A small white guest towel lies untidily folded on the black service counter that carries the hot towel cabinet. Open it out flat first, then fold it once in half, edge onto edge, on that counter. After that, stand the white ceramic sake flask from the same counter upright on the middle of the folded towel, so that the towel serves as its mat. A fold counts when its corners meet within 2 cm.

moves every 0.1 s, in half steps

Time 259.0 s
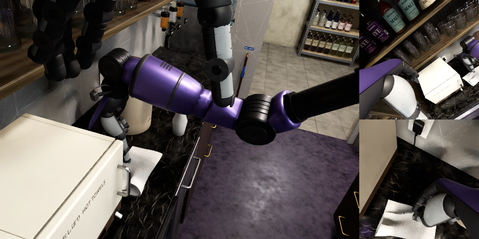C533 R472678454551581469431559542001t526573718i542598719m511604718r482575598l461573589e577612432 L494542340500600500596500471168t526518716i537318718m507317719r478316713l451319680e480475219

R504498498
hold
hold
hold
R502498496
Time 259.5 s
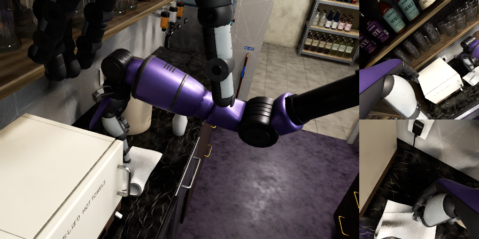C533 R472679454549582470430557543001t526573718i542598719m511604718r482575598l461573589e579614432 L494542340500600500596500471168t526518716i537318718m507317719r478316713l451319680e480475219

R504496496
hold
hold
hold
R512478497495506506500
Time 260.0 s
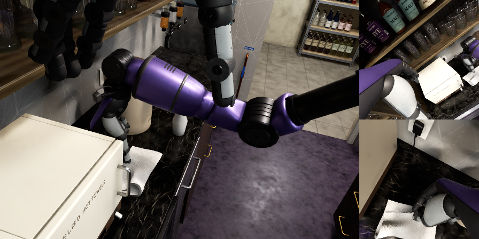C533 R473678454548582470430557543001t526573718i542598719m511604718r482575598l461573589e579614432 L494542340500600500596500471168t526519716i537318718m507317719r478316713l451319680e480475219

R524458496493514511500
R532452497493516513500
R537458494493516511500
R537462492491514507500
R535468491491512505500
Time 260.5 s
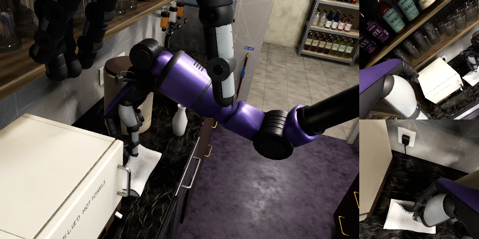C533 R480667452531586460429549551001t526573718i542598720m511604718r482575598l461573589e593623431 L494542340500600500596500471168t526518716i537318718m507317719r478316713l451319680e480475219

R521480496
R508494497494502495500
hold
hold
hold
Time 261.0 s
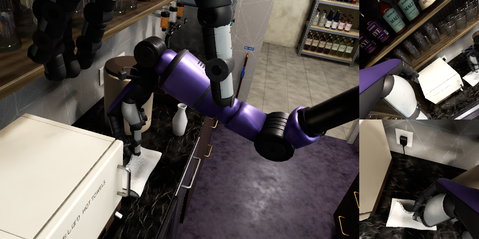C533 R481665451531585457431551551001t526573718i542598720m511604718r482575598l461573589e595625430 L494542340500600500596500471168t526518716i537318718m507317719r478316713l451319680e480475219

hold
R506496501
R506496501
hold
hold
hold
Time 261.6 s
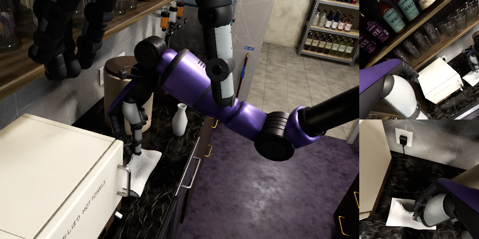C533 R482665451531585457431551551001t526573718i542598720m511604718r482575598l461573589e595624431 L494542340500600500596500471168t526518716i537318718m507317719r478316713l451319680e480475219

hold
hold
R488512501500494498500
R474524503499488494500
R468530503501486492500
R472526503503486494500
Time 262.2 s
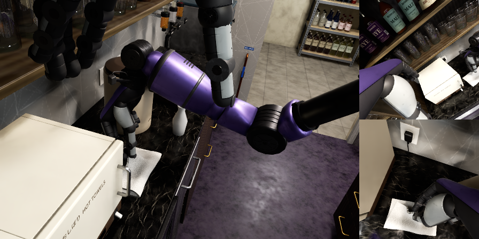C533 R477671452540582459430556544001t526573718i542598720m511604718r482575598l461573589e588620432 L494542340500600500596500471168t526518716i537318718m507317719r478316713l451319680e480475219

R480526502509488495500
R484524502513492495500
R486526501513492495500
R488526501513492495500
R492516501
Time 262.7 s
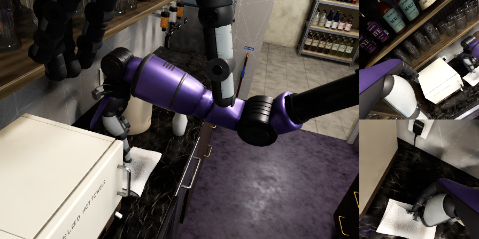C533 R473678453551580469431559541001t526573718i542598720m511604718r482575598l461573589e578613432 L494542340500600500596500471168t526518716i537318718m507317719r478316713l451319680e480475219

hold
hold
R506496499502500504500
R504498498
hold
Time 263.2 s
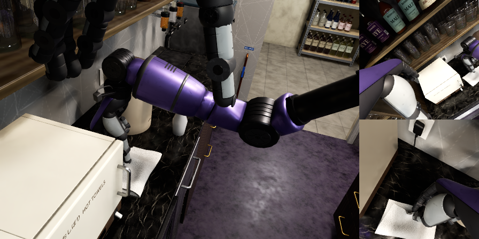C533 R473678454549582471430557542001t526573718i542598720m511604718r482575598l461573589e579614432 L494542340500600500596500471168t526518716i537318718m507317719r478316713l451319680e480475219

hold
hold
R504496496t501507498i499496499m500499500r500500502l501499502
Rt501495499i499503499m500502500r500499503l502496505
R502496496500498500500t500484500i500510500m500505501r500497510l502497511
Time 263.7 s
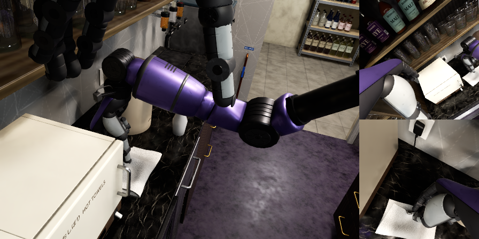C533 R473678454549582471430557542005t526571717i541600719m511605718r482574601l462570592e580614432 L494542340500600500596500471168t526518716i537318718m507317719r478316713l451319680e480475219

R500496498500496500500t500481500i500511500m500505501r500496514l501497512
R494494499500492500500i500508501r500497512l501499509
R492494501500488500500t500494500i500503500r500498505l501499504
R488490501502484502500r500500503l501500502
R486488503501484506500
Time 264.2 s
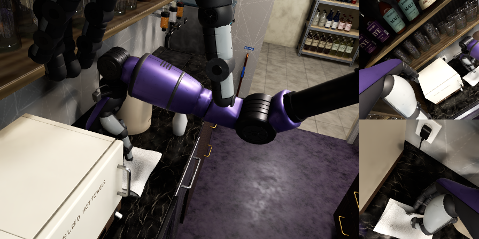C533 R470677454552582477425557534029t526554717i541610719m511610719r483570615l463568604e577612432 L494542340500600500596500471168t526518716i537318718m507317719r478316713l451319680e480475219

R484484502503484510500
R490480501505486515500
R509474495506490519500
R527470491508494523500
R535470488508496525500
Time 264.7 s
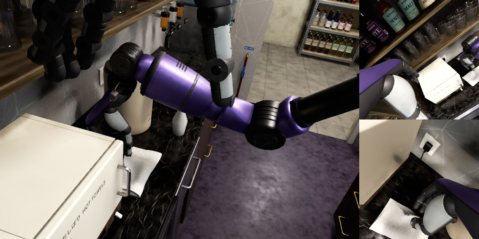C533 R470671454539591488413540529029t526554717i542610719m511610719r483570616l463568605e586617434 L494542340500600500596500471168t526518716i537318718m507317719r478316713l451319680e480475219

R538472486504496522500
R535472488504496521500
R531476487502494518500
R521486492499496508500
hold
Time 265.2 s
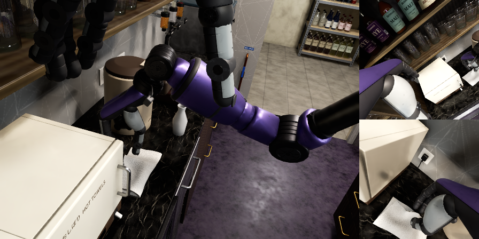C533 R476665451521598495406522527029t526554717i542610719m511610719r483570616l463568605e607628434 L494542340500600500596500471168t526519716i537318718m507317719r478316713l451319680e480475219

hold
hold
hold
hold
R504494498
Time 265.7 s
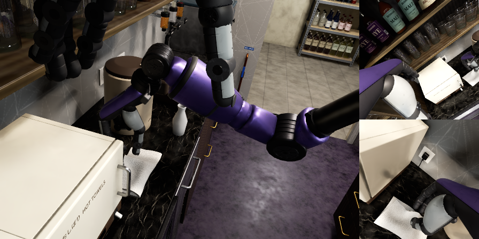C533 R476665451523597493407524527029t526554717i542610719m511610719r483570616l463568605e605627434 L494542340500600500596500471168t526519716i537318718m507317719r478316713l451319680e480475219

hold
hold
hold
hold
hold
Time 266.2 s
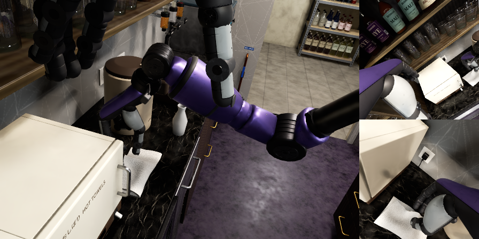C533 R476665451523597493407524527029t526554717i542610719m511610719r483570616l463568605e605627434 L494542340500600500596500471168t526518716i537318718m507317719r478316713l451319680e480475219

R502498498503488506500t500491500i500509500m500509500
R502498496507476511500t500483500i500517500m500518500
R506500497507472511500t500477500i500522500m500522500
R506500497505470511500t500475500i500525500m500524500
R506502499505470513500t500474500i500525500m500525500
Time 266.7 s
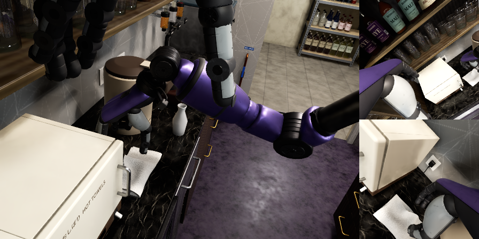C533 R476665451515599504401515505088t526525718i542640719m511639719r483570616l463568605e611627438 L494542340500600500596500471168t526518716i537318718m507317719r478316713l451319680e480475219

R506502497505472513500t500480500i500520500m500520500
R508502497505472511500
R506500499505472511500
R506500499503472510500
R506502499503472512500
